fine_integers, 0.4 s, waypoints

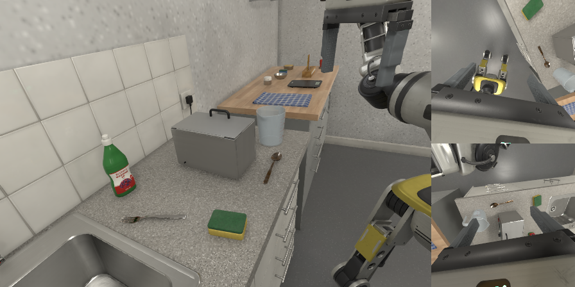R 165 -308 436, 19 12 -97, 58 79 21, 110. L 339 -41 402, 0 0 -100, 0 -100 0, 110. Camera 654 280 504, -18 -86 -48, -96 27 -11
16527,-30751,43616,9382,28324,2666,11000,33915,-4081,40188,31398,5,-5,11000

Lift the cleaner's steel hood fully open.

17160,-37303,41645,16309,24362,5376,11000,33896,-4083,40196,31399,2,1,11000
